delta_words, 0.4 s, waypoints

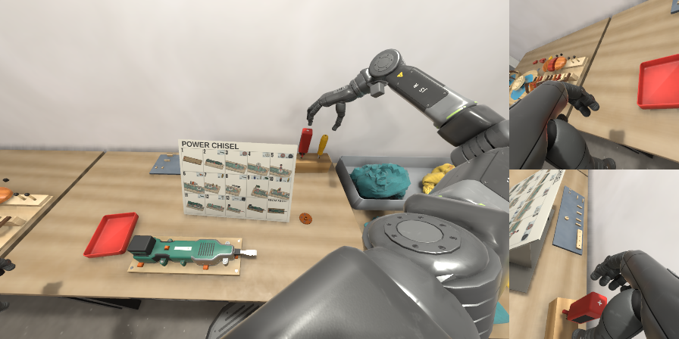R 244 332 549, -5 100 2, -93 -6 37, 70, tips 15 5 124, 21 89 126, 4 89 126, -13 90 122, -27 88 110. L -527 427 74, -7 99 8, 64 10 -76, 66, tips 15 -6 124, 24 -87 126, 6 -87 125, -10 -40 66, -22 -40 59. Base. Head -31 46. Camera 630, 0 72 70, 100 0 0

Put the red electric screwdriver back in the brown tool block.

R right 45 up 14 near 94 tipaway 1 cw 9 tipleft 1 open 1t500500500i499500500m500500500r500500500l499503499 L near 1 open 1t500500500i500500500m500499500r500500499l500500500 B500500500 E500500
